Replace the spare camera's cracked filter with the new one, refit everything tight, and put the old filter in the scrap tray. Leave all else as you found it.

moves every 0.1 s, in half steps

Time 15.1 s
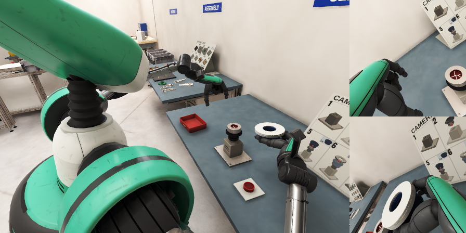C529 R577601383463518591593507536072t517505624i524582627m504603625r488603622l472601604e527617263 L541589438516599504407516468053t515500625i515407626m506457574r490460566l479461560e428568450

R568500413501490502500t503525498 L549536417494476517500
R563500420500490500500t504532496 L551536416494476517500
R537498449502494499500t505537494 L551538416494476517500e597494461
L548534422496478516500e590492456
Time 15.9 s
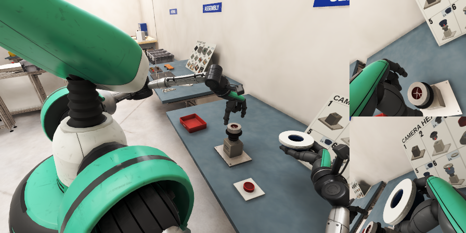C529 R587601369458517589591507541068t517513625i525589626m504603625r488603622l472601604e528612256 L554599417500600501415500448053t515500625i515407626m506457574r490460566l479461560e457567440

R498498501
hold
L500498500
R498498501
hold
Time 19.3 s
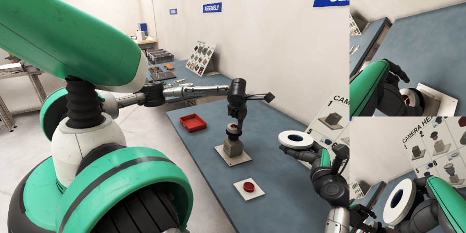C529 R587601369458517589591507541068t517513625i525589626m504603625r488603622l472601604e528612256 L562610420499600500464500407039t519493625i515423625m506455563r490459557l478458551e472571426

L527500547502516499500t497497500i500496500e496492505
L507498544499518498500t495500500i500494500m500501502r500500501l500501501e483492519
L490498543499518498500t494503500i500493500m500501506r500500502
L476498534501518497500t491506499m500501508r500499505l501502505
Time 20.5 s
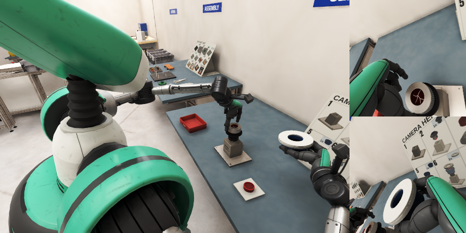C529 R587601370458517589591507541068t517513625i525589626m504603625r488603622l472601604e528612256 L556610422500600500433500426052t510502623i515413625m506457574r490460565l479460558e460572437

L537498468500516500500t505496501
L545500481499516498500t505494501
L549500497499516498500t504492501
L544500516500518500500t501491501
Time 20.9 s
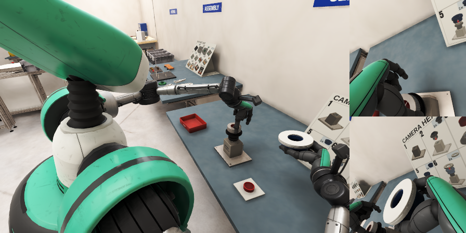C529 R587600370458517589591507541068t517513625i525589626m504603625r488603622l472601604e528612256 L564610418500600500425500434051t518501624i515413625m506457574r490460566l478460559e466571433

L533500530500518500500t499491500
L517500541499516498500t496492500
L501500543499516498500t494495500
L483500542501516497500t492499500
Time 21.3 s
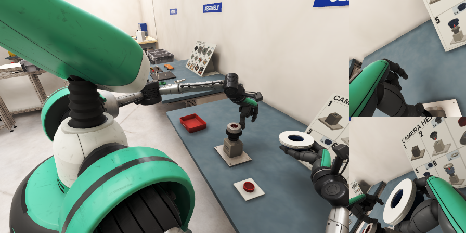C529 R587601370458517589591507541068t517513625i525589626m504603625r488603622l472601604e528612256 L570609424500600500417500444038t522488624i515413625m506457574r490460566l478460559e466571432

L468502532502518499500t491504500
L456502516500518500500t491509500e455502535
L452502497500518500500t494513500e454502533
L458502478500518500500t499514500e459504526
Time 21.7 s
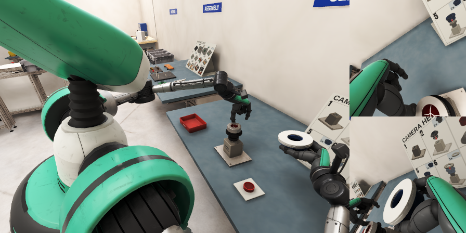C529 R587601370458517589591507541068t517513625i525589626m504603625r488603622l472601604e529612256 L562609429500600501411500454037t509487624i515413625m506457574r490460566l478460559e458572439

L465500463500518500500t503512499
L479498452500516500500t506509500
L494500448500516500500t508504500
L512498449498516501500t508500501
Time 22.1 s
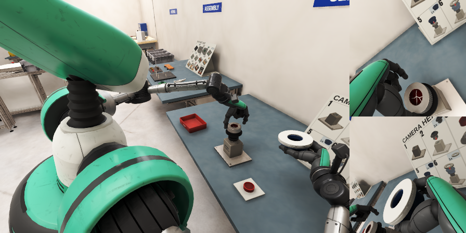C529 R587601370458517589591507541068t517513625i525589626m504603625r488603622l472601604e528612256 L558609420500600501406500466052t510501623i515413625m506457574r490460566l478460559e455573441

L525498456498518501500t507497501
L538498469500518500500t505494501
L544500484499516498500t502492500
L543500503499516498500t500491500
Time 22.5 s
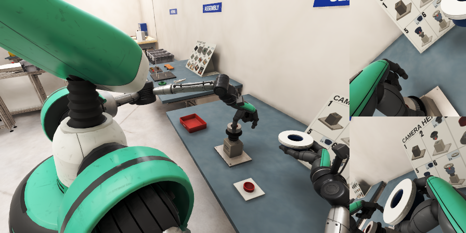C529 R587601370458517589591507541068t517513625i525589626m504603625r488603622l472601604e528612256 L564609413500600501403500477052t519502624i515413625m506457574r490460566l478460559e461573436

L539500519499516498500t497491500
L526500533499516498500t495494500
L512500541502516499500t492496500
L493502543502518499500t491501500
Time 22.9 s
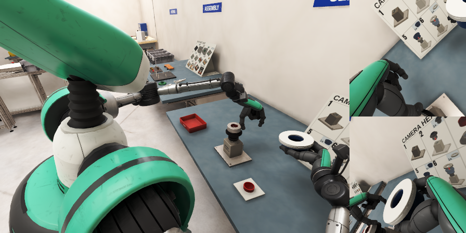C529 R587601369458517589591507541068t517513625i525589626m504603625r488603622l472601604e528612256 L571609417500600500401500488038t522488624i515413625m506457574r490460566l478460559e465573433

L475502537500518500500t492505500e473500522
L459502526500518500500t494509500
L452502509500518500500t498513500
L450502489500516500500t503514501
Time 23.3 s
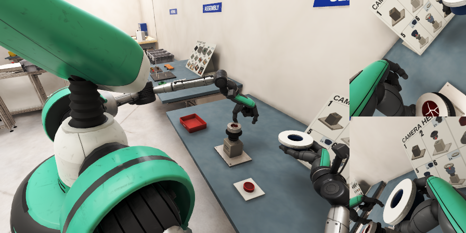C529 R587601370458517589591507541068t517513625i525589626m504603625r488603622l472601604e529612256 L565609424500600501400500502039t508489623i515413625m506457574r490460566l478460559e458573438

L451500475500516500500t506510500
L453498469498516501500t507505500
L455500470498516501500t507501500
L471500482t503498501
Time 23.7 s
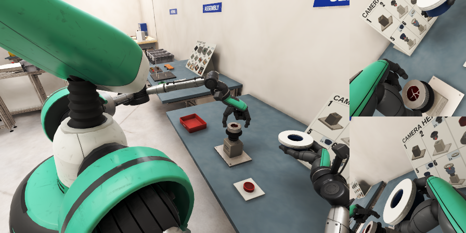C529 R587601370458517589591507541068t517513625i525589626m504603625r488603622l472601604e529612256 L556609418500600501401500514049t515499624i515413625m506457574r490460566l478460559e451575442

Lt500495501
L497498499
hold
Li500503500
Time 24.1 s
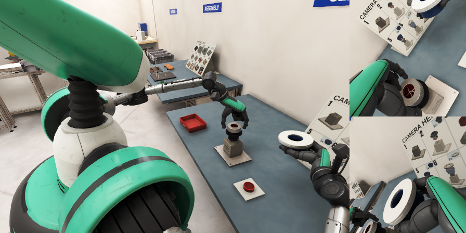C529 R587601370458517589591507541068t517513625i525589626m504603625r488603622l472601604e529612256 L554609417500600500401500515045t515495625i515413625m506457574r490460566l478460559e450576443

Lt499493500i500509500
Lt500489500i500505500
Lt500490500i500505500
Lt500502500
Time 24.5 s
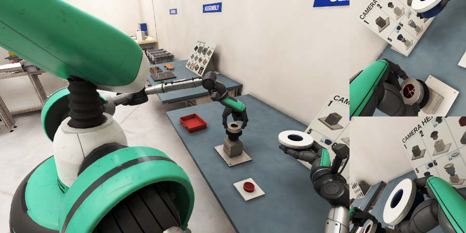C529 R587601370458517589591507541068t517513625i525589626m504603625r488603622l472601604e529612256 L554609417500600500401500515034t515486625i515419625m506457574r490460566l478460559e450576443

Lt500497499i501510499m500500499r500500498l501500499
Lt501489499i502516498m500500497r500500497l501500497
L498500501t501484498i502518497r500500497
L498500501500496500500m500500497r500500497l500500498
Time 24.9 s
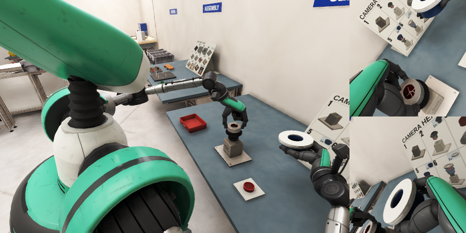C529 R587601370458517589591507541068t517513625i525589626m504603625r488603622l472601604e529612256 L555609418500600500401500515032t515487624i515422625m506457571r490460563l479460556e450576443

L498498501500472500500t502481497i502521496m500500497r500500497l500500498
L498498501500444500500m500500497r500500497l500500498
L498496501502430499500m500500497r500500497l501499498e510484497
L499496498503434501500
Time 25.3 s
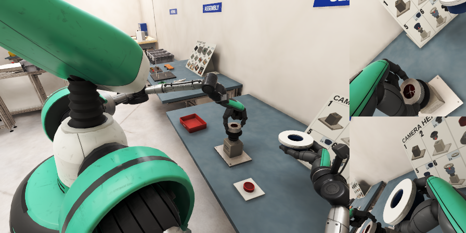C529 R587601370458517589591507541068t517513625i525589626m504603625r488603622l472601604e529612256 L555609418500600500403500476032t516486624i515422625m506457567r490460559l479460554e451574443

L499496498501458502500t500482497m500500497r500499497l500499498
L500498500500484500500
hold
Lm500499498r500499499l500499499
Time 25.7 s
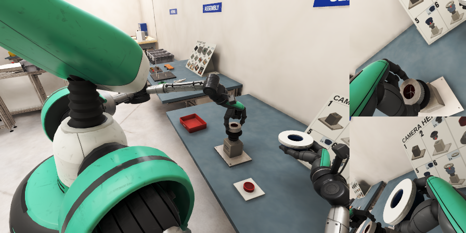C529 R587601370458517589591507541068t517513625i525589626m504603625r488603622l472601604e528612256 L555609418500600500407501464032t515487624i515422625m506457565r490459557l479459552e453573442

hold
hold
L496500498m500499499r499499499l500500499
hold
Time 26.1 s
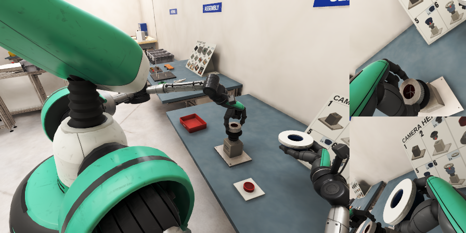C529 R587601370458517589591507541068t517513625i525589626m504603625r488603622l472601604e528612256 L555609418500600500407501464033t515486624i515422625m506455563r490458556l478458551e453573442

hold
L497492499
L497484499
L499474498
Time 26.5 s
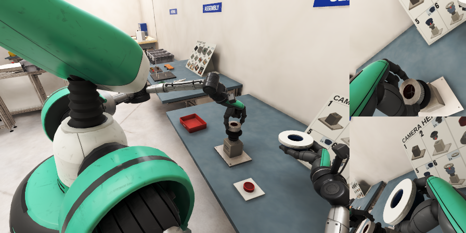C529 R587601370458517589591507541068t517513625i525589626m504603625r488603622l472601604e528612256 L554607418500600500407500464033t515487624i515422625m506455562r490457556l478458551e453573442

L495470503500498500500
L471466521500494500500
L443468542500488500500
L426482556500486500500e430490531
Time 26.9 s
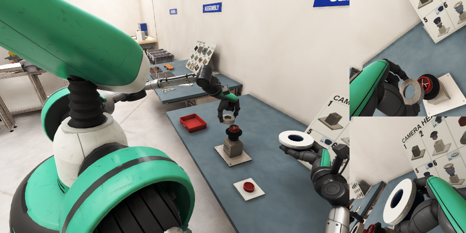C529 R587601370458517589591507541068t517513625i525589626m504603625r488603622l472601604e528612256 L547601423501600500409501458033t515487624i515423625m506455562r490457556l478458551e448571444

L422500561501486502500e425496529
L425522559501486502500e422506524
L433544552499484503500e425514518
L444562543498484501500
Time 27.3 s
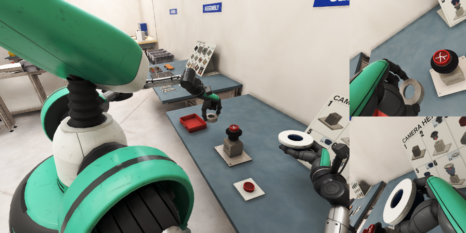C529 R587600370458517589591507541068t517513625i525589626m504603625r488603622l472601604e528612256 L532607435500600500414500449033t515487624i515423625m506455562r490457556l478458551e432571449

L451580535500486500500
L460592530501486502500
L467594526501484502500
L474594519500484500500
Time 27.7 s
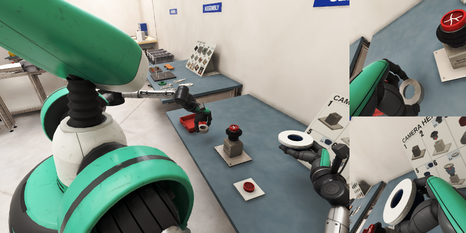C529 R587601370458517589591507541068t517513625i525589626m504603625r488603622l472601604e528612256 L523626441500600500420500440033t515487624i515423625m506455562r490457556l478458551e422577450

L480590514500486500500
L488578507500490500500e495520496
L495562503500494500500
L498544501500496500500
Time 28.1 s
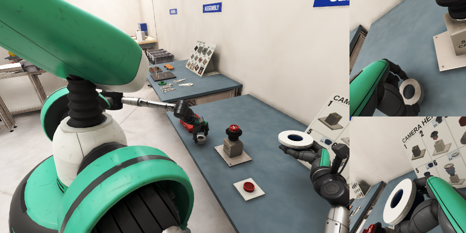C529 R587601370458517589591507541068t517513625i525589626m504603625r488603622l472601604e528612256 L521642443499600500424500435033t515487624i515423625m506455562r490457556l478458551e420582449

L500530500
hold
L498502501
hold
hold
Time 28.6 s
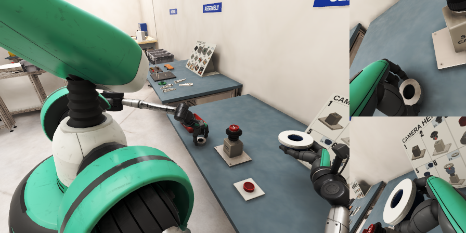C529 R587601370458517589591507541068t517513625i525589626m504603625r488603622l472601604e528612256 L521644443500600500425500434035t515488624i515422625m506455562r490457556l478458551e420584448

Lt501490499i501510499
Lt500499500i500500501
L498500501t500501500i500499500
L498498501t500502500i500499500
L500496500t500502500i500499499
L500492500t500503500i500498500
L500470500499498498500t500507500i500491500m500501504r500500503l500501503
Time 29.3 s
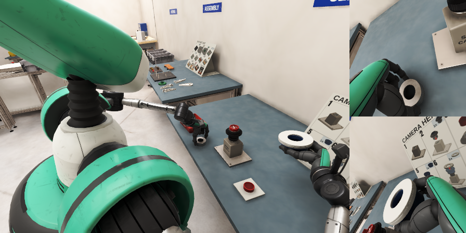C529 R587601370458517589591507541068t517513625i525589626m504603625r488603622l472601604e528612256 L521643443500600500425500434039t515491624i515419625m506455563r490457556l478458551e420584448

L498446501497496495500t500505500m500502507r500501504
L501426497494492490500t500502500m500502507r501503504l501502506
L504412495489488485500m500500506r500501505l501501503
L514404488486486483500m500499505r500501505l500500503e497472506
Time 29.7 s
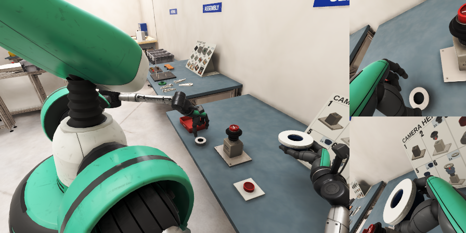C529 R587601370458517589591507541068t517513625i525589626m504603625r488603622l472601604e528612256 L522627442509599495430502429046t515495624i515412625m506457571r490460562l478460556e418580449

L521404481484484479500r500500504l500500502e507472505
L532406475483482478500m500500502
L537410472483482478500r500500502l501500501
L545424463483484478500r500500501l501500501
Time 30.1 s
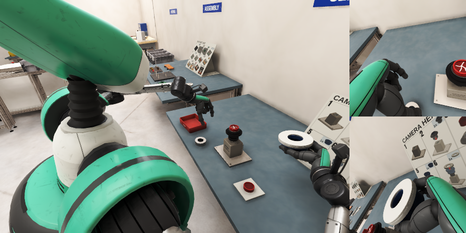C529 R587601370458517589591507541068t517513625i525589626m504603625r488603622l472601604e528612256 L530607436526595485440504420046t515495624i515412625m506456574r490460566l479460558e420576450

L553442456484482479500
L565466449484482479500l500501501
L575486441483482478500
L579500436483482478500e573520479
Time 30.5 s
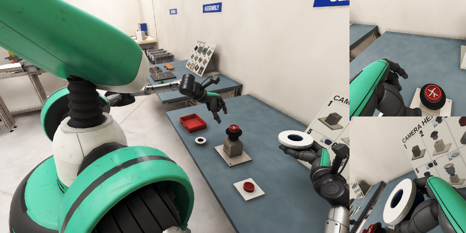C529 R587601370458517589591507541068t517513625i525589626m504603625r488603622l472601604e528612256 L545601424543587477451502413046t515495624i515412625m506456574r490460566l478461559e433578448

L574500439484484479500e569518476
L547500462489490485500e543512482
hold
L499498498
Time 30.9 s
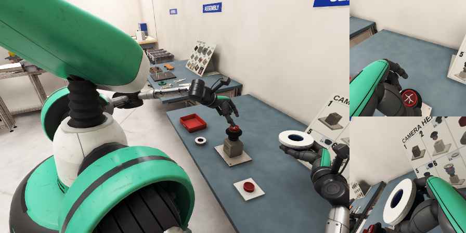C529 R587601370458517589591507541068t517513625i525589626m504603625r488603622l472601604e528612256 L554601417551582475456500410046t515495624i515412625m506456574r490460566l478461559e443580445

hold
L498502501t500497500i500504500
L498516501t500491500i500509500
L497532502t500488500i500513500
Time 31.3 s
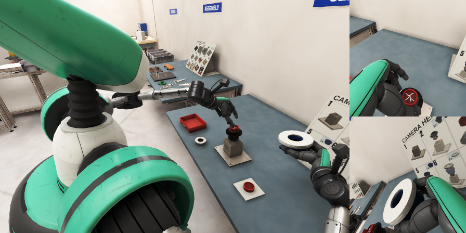C529 R587601370458517589591507541068t517513625i525589626m504603625r488603622l472601604e528612256 L554602418551582475456500410040t515491624i515416625m506456574r490460566l478461559e443581445

L497540502t500489500i500512500
L498538501t500490500i500511500
L499526498t500491500i500505500
L500512500t500503500i500501500
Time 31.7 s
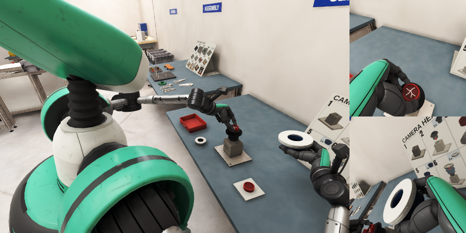C529 R587601370458517589591507541068t517513625i525589626m504603625r488603622l472601604e528612256 L553609418551582475456500410021t515478624i515429625m506457574r490460566l478461559e441584444

Lt500500499i500505499m500500499r500500499
Lt500494499i501510498m500500497r500500497l501499498
Lt501489498i502512497
Lm500500497r500500497l501500497
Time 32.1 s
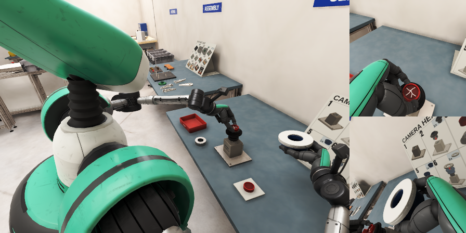C529 R587601370458517589591507541068t517513625i525589626m504603625r488603622l472601604e528612256 L554610418551582475456500410020t515479624i516431625m506456571r490460563l479460558e441585444

Lt501488498i501512497m500500497r500500497l500500498
Lm500500497r500500497l500500498
L499496498m500500497r500500497l500500498
L499488498m500500497r500500497l501499498
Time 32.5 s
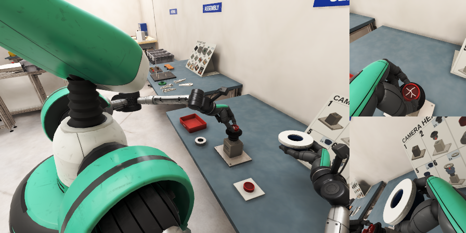C529 R587601370458517589591507541068t517513625i525589626m504603625r488603622l472601604e528612256 L554610418551582475456500410020t515479624i515431625m506456567r490460560l479460555e441585444

L495476503500498500500
L483468526501492502500m500500497r500499498l500499498
L469468555501484502500e472478516
L457478573501482502500e455478519
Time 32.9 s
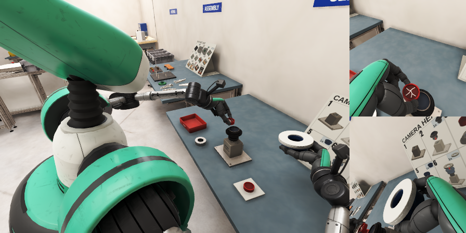C529 R587601370458517589591507541068t517513625i525589626m504603625r488603622l472601604e528612256 L549604425553583479463500407020t515479624i515431625m506456564r490459558l479459552e439582446

L452492581499482503500m500499498r499499499l500499498e447488516
L451504583500482504500e445492513
L451514583500482504500e444494511
L452522581502480503500r500499499e448496509
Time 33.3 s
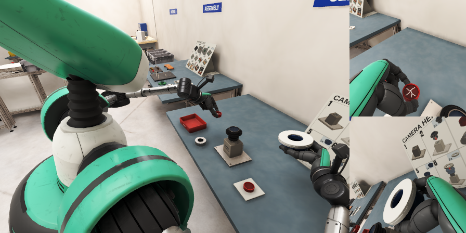C529 R587601370458517589591507541068t517513625i525589626m504603625r488603622l472601604e528612256 L539605443553584486476499403021t515479624i515431625m506455562r490458557l478458551e427580449

L452532578502480503500e450500505
L454538577502482503500e455502502
L454542577502482503500e456502500
L456546576499480503500e461502500
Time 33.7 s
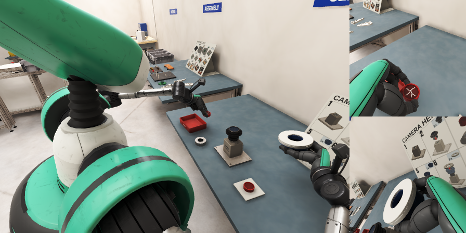C529 R587600370458517589591507541068t517513625i525589626m504603625r488603622l472601604e528612256 L529614460552585494489500401021t515479624i515431625m506455562r490458556l478458551e417580450

L456546576499480503500
L455546574502482503500
L453546575502482503500
L456546576502480503500
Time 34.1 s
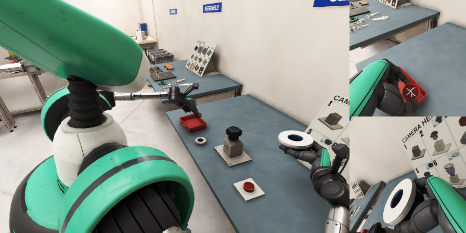C529 R587601370458517589591507541068t517513625i525589626m504603625r488603622l472601604e528612256 L520623474551586500501500400021t515479624i515431625m506455562r490458556l478458551e410581449

L459542569501482502500
L472526544501488502500
hold
hold
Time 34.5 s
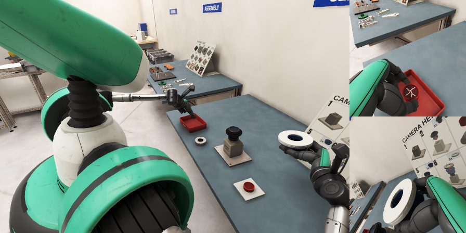C529 R587601370458517589591507541068t517513625i525589626m504603625r488603622l472601604e528612256 L514629484549587505510500401021t515479624i515431625m506455562r490458556l478458551e408581448

hold
hold
hold
L506518506497500515500
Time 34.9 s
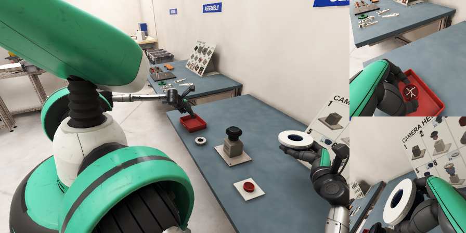C529 R587601370458517589591507541068t517513625i525589626m504603625r488603622l472601604e528612256 L514629484548587505510501401021t515479624i515431625m506455562r490458556l478458551e408581448

L509538511496500530500
L509548508497502534500e558508501
L506548503498502529500
L501540502499500519500
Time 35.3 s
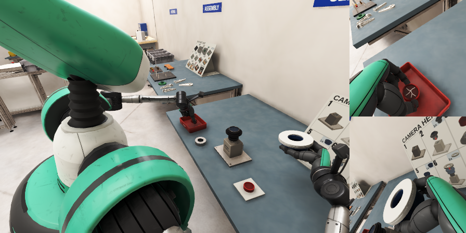C529 R587601370458517589591507541068t517513625i525589626m504603625r488603622l472601604e528612256 L515639486528596503509500400021t515479624i515431625m506455562r490458556l478458551e418583449

L497530499499498510500
L499516498
L500506500
hold
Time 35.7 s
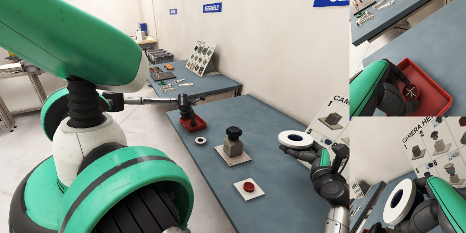C529 R587601370458517589591507541068t517513625i525589626m504603625r488603622l472601604e528612256 L515642486526597503510500401021t515479624i515431625m506455562r490458556l478458551e420585448

hold
L500500500t500491498i501509498r500499500
L500498500t500497500i500503500
Lt500501500i500499500r500501500
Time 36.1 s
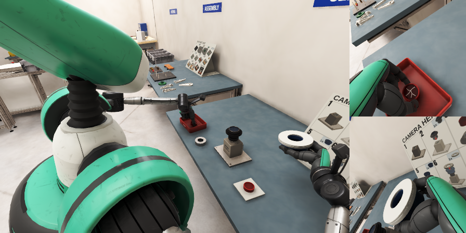C529 R587601370458517589591507541068t517513625i525589626m504603625r488603622l472601604e528612256 L515642486525597503510500401022t515480624i515431625m506455562r490457556l478458551e420585448

L500494500t500501500i500499500r500501500
L500478500t500502500i500498500
L502458496500502500500t500502500i500498500
L508438477499508498500t500505500i500494500m500500502r500500501l500501501
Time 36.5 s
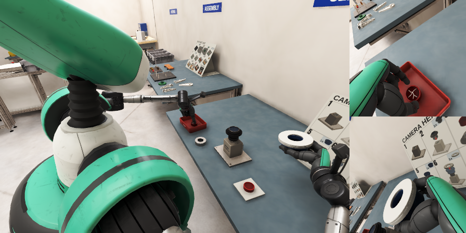C529 R587601370458517589591507541068t517513625i525589626m504603625r488603622l472601604e528612256 L515638486526597502509500400025t515482624i515428625m506455562r490458556l478458551e420584448

L513428454499514494500t500510500i500488500m500501506r500502503l501503503
L520430431498518492500t500511500i500487500m500502507r500501506l500501504
L527438418496520493500i500491500m500501507r500501504l500501503e500482504
L530444411497520495500m500500505r500500503l500500505e509484504
